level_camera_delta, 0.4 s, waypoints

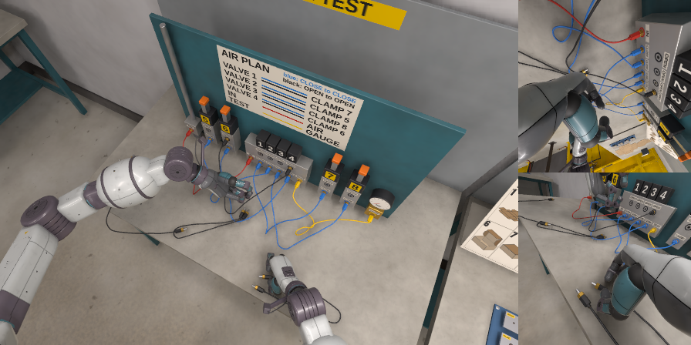R 2 1136 211, -31 95 1, -6 -3 100, 8, tips 24 38 133, 26 79 136, 9 54 93. L -51 975 444, 96 4 -29, 4 -100 -2, 8, tips 24 -38 133, 26 -79 135, 9 -54 93. Base. Camera 1949, -3 88 47, 100 3 0

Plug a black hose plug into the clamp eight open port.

R501512500499500501501t500499500i500500500m500500499 L500500500500500500501t500500500i500500500m500500500 B500500500
